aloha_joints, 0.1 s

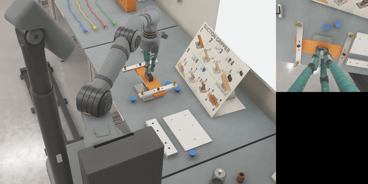R joints 9 40 64 40 -27 90 141, 547 -409 153, 0 0 -100, -60 -80 0, 16. Torso joints 849. Base. Camera -695 229 1273, 67 -31 -67, -42 -91 0
[0.152, 0.706, 1.114, 0.705, -0.469, 1.575, 2.458, 0.13, 0.849, 0.000, 0.000, 0.000]

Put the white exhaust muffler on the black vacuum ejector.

[0.113, 0.755, 1.148, 0.642, -0.485, 1.614, 2.877, 0.00, 0.849, 0.000, 0.000, 0.000]
